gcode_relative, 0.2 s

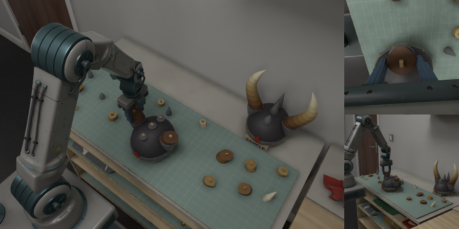R 475 55 154, 0 0 -100, 100 0 0, 56. Base. Camera 9 -441 1042, 49 34 -80, 59 -80 2

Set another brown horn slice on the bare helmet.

G91 G1 X0.2 Y-0.3 Z-4.8 A0.0 B0.0 C0.0 S45.9
